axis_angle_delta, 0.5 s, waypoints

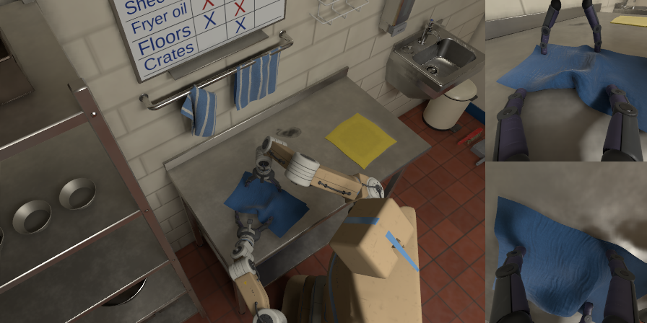R 421 -369 896, 0 0 -100, -100 0 0, 126, tips 0 -74 146, 0 74 147. L 437 -227 891, 0 -91 -42, -100 0 1, 126, tips 0 74 146, 0 -74 147. Camera 298 440 2299, 14 -55 -83, -98 -20 -3

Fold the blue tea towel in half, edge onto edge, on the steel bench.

right position: 0.1 0.0 2.5; rotation: 0.89 0.42 0.16 0.2; gripper: 12.6; thumb: 0.0 0.0 0.0; index: 0.0 -0.3 0.1
left position: -0.5 0.0 2.6; rotation: 0.34 -0.94 0.06 0.8; thumb: 0.0 0.0 0.0; index: 0.0 0.1 0.0
